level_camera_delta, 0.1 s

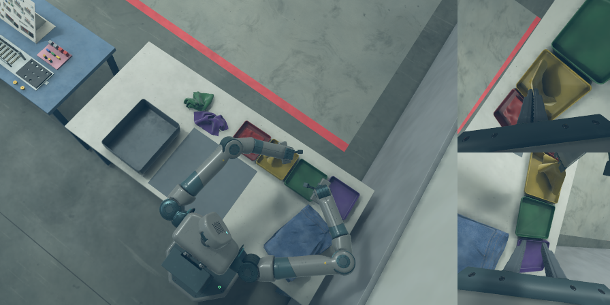R 598 1909 482, 19 93 31, 50 -37 79, 40. L 425 2029 746, 5 92 38, 25 36 -90, 3. Base. Camera 2976, 5 94 34, 100 -5 0

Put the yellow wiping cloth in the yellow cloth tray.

R500500500 L502513488501501502498 B500500500
